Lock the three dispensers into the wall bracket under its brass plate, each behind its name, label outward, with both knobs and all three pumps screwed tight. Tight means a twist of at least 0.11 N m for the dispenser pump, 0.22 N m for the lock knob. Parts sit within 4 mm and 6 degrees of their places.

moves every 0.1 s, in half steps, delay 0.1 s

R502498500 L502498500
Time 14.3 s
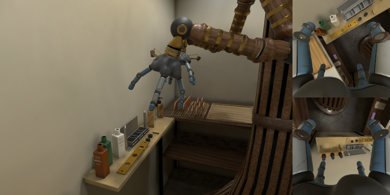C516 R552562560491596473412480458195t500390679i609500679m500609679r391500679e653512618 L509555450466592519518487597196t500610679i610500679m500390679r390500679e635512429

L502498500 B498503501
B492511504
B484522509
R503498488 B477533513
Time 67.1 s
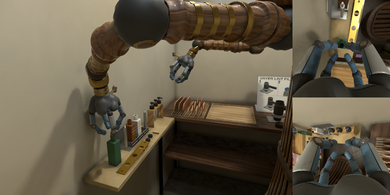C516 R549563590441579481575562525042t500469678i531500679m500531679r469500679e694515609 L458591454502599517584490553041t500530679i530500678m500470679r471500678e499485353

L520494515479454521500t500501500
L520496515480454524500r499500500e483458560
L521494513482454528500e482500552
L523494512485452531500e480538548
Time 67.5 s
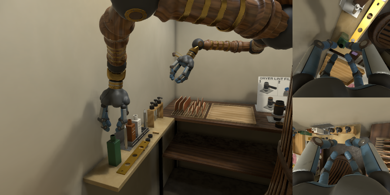C516 R549563591441579481575562525042t500469678i531500679m500531679r469500679e694515609 L461590457481598498560513579043t500531679i531500679m500469679r469500678e496476365

L524498514486450533500e479534560
L518496512490458531500
L513498509494470525500
L508498503497484512500
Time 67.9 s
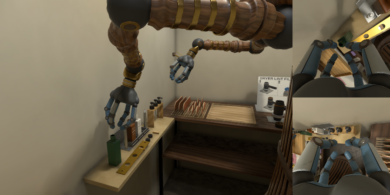C516 R549563590441579481575562525042t500469678i531500679m500531679r469500679e694515609 L464589459464592484531528591043t500531679i531500679m500469679r469500678e493480374

hold
hold
hold
hold
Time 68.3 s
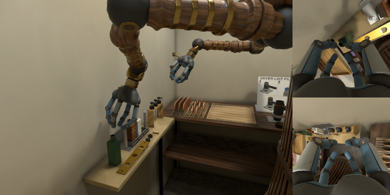C516 R549563590441579481575562525042t500469678i531500679m500531679r469500679e694515609 L465589459462591482526530592043t500531679i531500679m500469679r469500678e492480377

hold
L493518494
L484538490
L483542486
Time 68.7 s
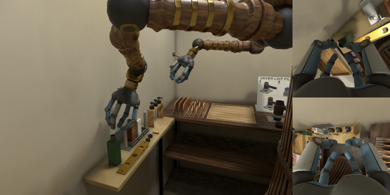C516 R549563590441579481575562524042t500469678i531500679m500531679r469500679e694515609 L463593458462591481526530592043t500531679i531500679m500469679r469500678e492483378

L484536488
L486532489
L490528492t500497500i497500500m500503500r502500500
L496518495t500499499i498500499m500502499
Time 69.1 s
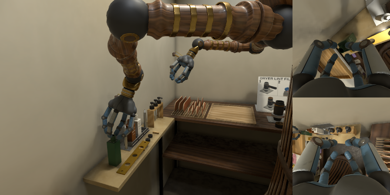C516 R549563590441579481575562525042t500469678i531500679m500531679r469500679e694515609 L460600457463591481526530592043t500531679i531500679m500469679r469500678e492487377

L498508496t500495498i492500497m500508497r507500497
L501502497t500497500i497500500m500503500r503500500
Lt500497500i496500499m500504499r504500499
Lt500501502i502500502m500498502r498500502
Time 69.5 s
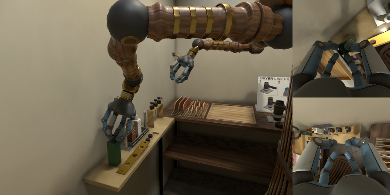C516 R549563590441579481575562524042t500469678i531500679m500531679r469500679e695515609 L459602456462591482527530592032t500526678i525500678m500475678r474500678e491488377

Lt500496501i496500501m500504501r504500501
L501500497t500491501i491500501m500509501r509500501
Lt500489500i489500500m500511500r512500500
Lt500496498i494500497m500506497r506500497
Lt500494495i489500493m500512492r511500493
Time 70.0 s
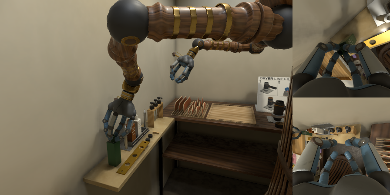C516 R549563590441579481575562524042t500469678i531500679m500531679r469500679e694515609 L459602457462591482527530592022t500520680i521500680m500479680r479500680e491488377

Lt500489492i483500489m499518488r517501489
Li485499491m499516491
Lm499514492r516501491
Li487499493
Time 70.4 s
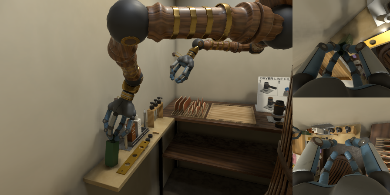C516 R549563590441579481575562524042t500469678i531500679m500531679r469500679e694515609 L459602456462591482527530592019t500519678i518501677m500481677r480500678e491489377

hold
L501500497
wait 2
L506478493
L517454488500502500500
L539436480499508498500
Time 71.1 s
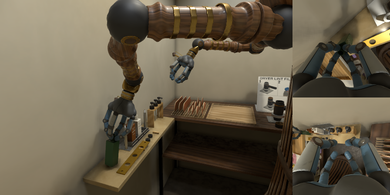C516 R549563590441579481575562524042t500469678i531500679m500531679r469500679e694515609 L460599456462591482527530592019t500519678i518501677m500481677r480500678e492485376

L562432477500516496500
L578436498501530493500
L581450529503542492500
L570472567503550492500
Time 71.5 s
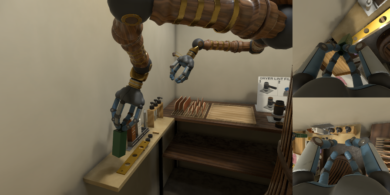C516 R549563590441579481575562525042t500469678i531500679m500531679r469500679e695515609 L474585455462592489544528586019t500519678i518501677m500481677r480500678e495474369

L554490592503552492500
L549498603504554494500
L549500603505554496500
L550500601506556499500i487498493m500513493r516502490
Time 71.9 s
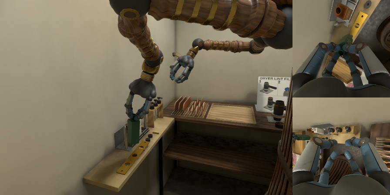C516 R549564591441579481575562524042t500469678i531500679m500531679r469500679e694515609 L486583476466594505575524562019t500519678i518501677m500481677r480500678e493474380

L550498601508556503500
L550498601509554505500
L548500601510554507500
L546502602509554511500
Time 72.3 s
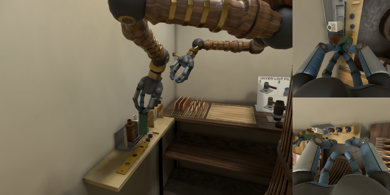C516 R549563590441579481575562525042t500469678i531500679m500531679r469500679e694515609 L497583499469592523593524528019t500519678i518500677m500481677r480500678e491476394

L537504602510554513500
L502518593510548513500
L466532576510542513500
L452532550507530510500
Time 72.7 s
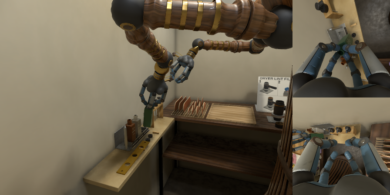C516 R549563591441579481575562524042t500469678i531500679m500531679r469500679e694515609 L501586522473588539594532493019t500519678i518500677m500481677r480501678e490481405

L456524524505516506500
L473512508
L490504498503502501500i488500494m500513494
hold
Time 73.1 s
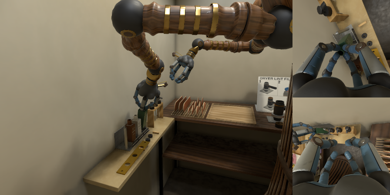C516 R549563590441579481575562525042t500469678i531500679m500531679r469500679e694515609 L493591528474586544592536484019t500519678i518500677m500481677r480501678e490483406

hold
L501498497501500502500
L505498498502502505500
L510496498502504510500
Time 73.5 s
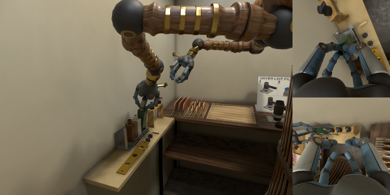C516 R549563590441579481575562524042t500469678i531500679m500531679r469500679e694515609 L493591528473585545591537483019t500519678i519501678m500481678r480501677e490484405

L512496497503504512500
L508502499501502508500
L504508498
L501508497
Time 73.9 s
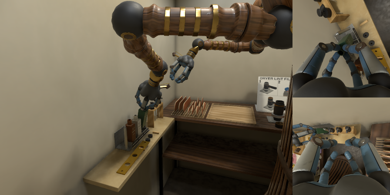C516 R549563590441579481575562524042t500469678i531500679m500531679r469500679e694515609 L495591528469583547588543482019t500519678i519501678m500481678r480501677e490485406

L502506495
L502502490
L505500487
L505500487
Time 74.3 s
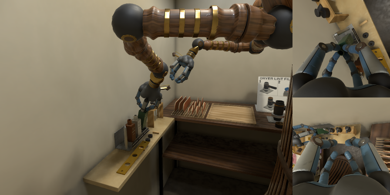C516 R549563590441579481575562524042t500469678i531500679m500531679r469500679e694515609 L495593527469583546588543482019t500519678i519501678m500481678r480501677e490486405

L506502489t499488493i487499493r515502492
L503502497497500499500
L499504503495500498500
L496502506494500496500
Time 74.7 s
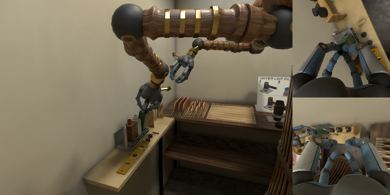C516 R549563590441579481575562525042t500469678i531500679m500531679r469500679e694515609 L495593526469584545589543481019t500519678i519500678m500481678r480501678e490486406

L494502507494500496500
L496504506494500496500
L496506506494500496500
L495508504494500496500
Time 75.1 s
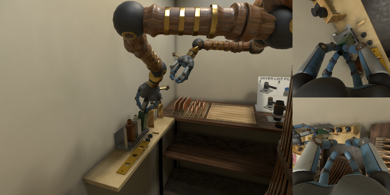C516 R549563590441579481575562524042t500469678i531500679m500531679r469500679e694515609 L495594528472586542590539479019t500519677i519500678m500481678r480500678e491483410

L495510504494500496500
L494512505494500496500
L494514505494500496500t499490495i487501493m500515492
L502498495501500502500
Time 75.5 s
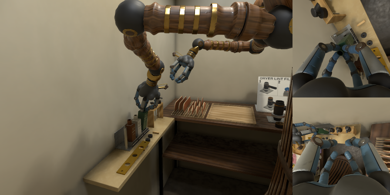C516 R549563590441579481575562524042t500469678i531500679m500531679r469500679e694515609 L493594530474589538591536478018t500518677i519499678m500480678r481500677e491482414

L504498489503500503500
L501500493
hold
hold
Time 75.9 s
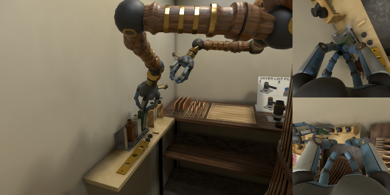C516 R549563590441579481575562525042t500469678i531500679m500531679r469500679e694515609 L494594530473588539590537478019t500519678i519500678m500481678r481500677e491482413

hold
L502490495505500502500
L505480491509500505500
L506476489512500508500
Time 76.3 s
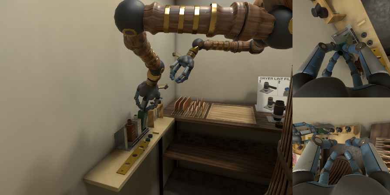C516 R549564591441579481575562524042t500469678i531500679m500531679r469500679e694515609 L494593529472587541590538479019t500519678i519501678m500481678r481500677e491482410

L508476488514500507500
L507486490509500505500
L503494497
hold
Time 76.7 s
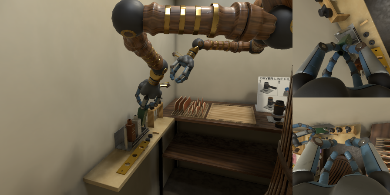C516 R549563590441579481575562525042t500469678i531500679m500531679r469500679e694515609 L495589528469583547588543482019t500519678i519501678m500481678r481500677e490483406

hold
L501500497501500502500
L504504494504498509500
L507508492507498515500
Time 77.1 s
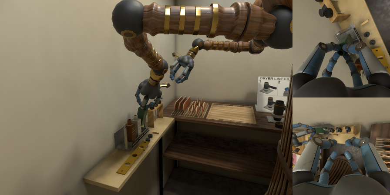C516 R549563590441579481575562524042t500469678i531500679m500531679r469500679e694515609 L495589528467582547588545482019t500519678i519501678m500481678r481500677e490485406

L509508496509498516500
L505508498508498512500
L505510498
L503508497
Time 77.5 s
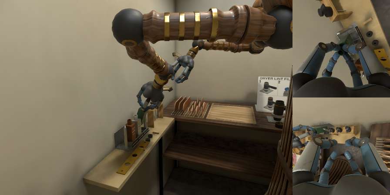C516 R549563590441579481575562525042t500469678i531500679m500531679r469500679e694515609 L496591528459576550583554486019t500519678i519501678m500481678r481500677e490491406

L503508497
L503504492
L504500489
L505500487
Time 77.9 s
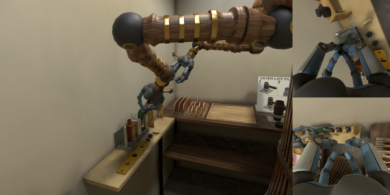C516 R549563590441579481575562524042t500469678i531500679m500531679r469500679e694515609 L496593527459576550583554486019t500519678i519501678m500481678r481500677e490492405

L505500487
L504502494497500499500
L499504503495500498500
L497502508494500496500
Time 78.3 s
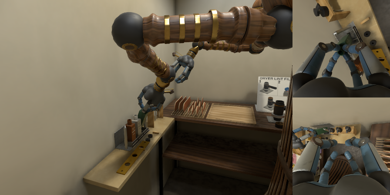C516 R549563590441579481575562525042t500469678i531500679m500531679r469500679e694515609 L497593526460577550583553485019t500519678i519501678m500481678r481500677e490492405

L494502507494500496500
L496502506494500496500
L496502506494500496500
L496502506494500496500t500488493i487499493m499514492r514503493
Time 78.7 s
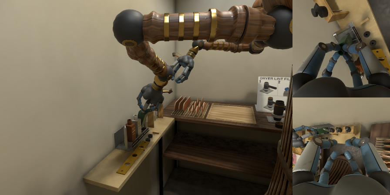C516 R549563590441579481575562524042t500469678i531500679m500531679r469500679e694515609 L495595528462581545585550482019t500519678i519501678m500481678r481500677e490489410

L496502506494500496500
L496502506495500498500
L496502506495500498500
L496504506494500496500e504490524
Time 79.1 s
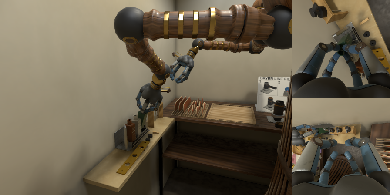C516 R549563590441579481575562524042t500469678i531500679m500531679r469500679e694515609 L494596530464583542586547480018t500519678i519500677m499481678r480501678e491487414

L496504506494500496500e504490524
L494506507495500498500e504494524
L494508505495500498500
L493512503497500497500
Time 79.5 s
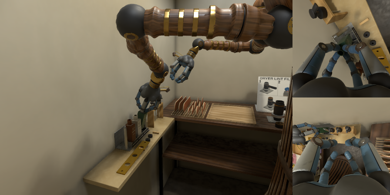C516 R549563590441579481575562525042t500469678i531500679m500531679r469500679e694515609 L494596532466586538587544478018t500519677i519500677m500481678r481501678e492484418

L493516503497500497500
L500498496500500500500
Lt500491496i485500492m500516492r514500492
hold
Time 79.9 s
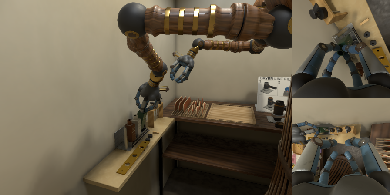C516 R549564590441579481575562524042t500469678i531500679m500531679r469500679e694515609 L493596532466587537587543478018t500518677i519500677m500481678r481500678e492484419

hold
hold
hold
L504492489506500504500
